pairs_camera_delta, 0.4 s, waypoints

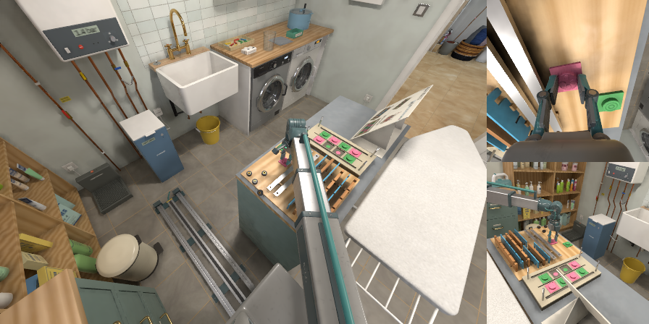R 227 -14 950, 0 62 78, -55 -65 51, 33. Base. Camera 1613, 0 -62 -79

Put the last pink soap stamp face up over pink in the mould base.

position x=+0 y=-1 z=-1 grip=-32
